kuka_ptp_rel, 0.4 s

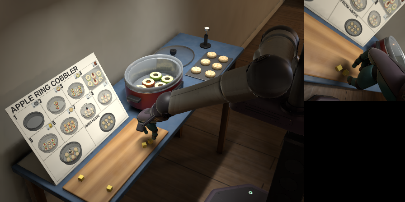R joints -102 77 -56 110 51 22 37, 377 275 58, -4 -17 -98, 98 -21 0, 15, tips 15 26 124, 15 68 126, 6 43 74, -10 40 66, -22 39 59. Torso joints 779. Base. Camera -172 1027 890, 47 -66 -59, -82 -57 -2

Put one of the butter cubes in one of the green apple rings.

PTP_REL {A1 0.35, A2 1.47, A3 1.00, A4 -0.73, A5 0.59, A6 -0.39, A7 0.99}
GRIP(14.4)
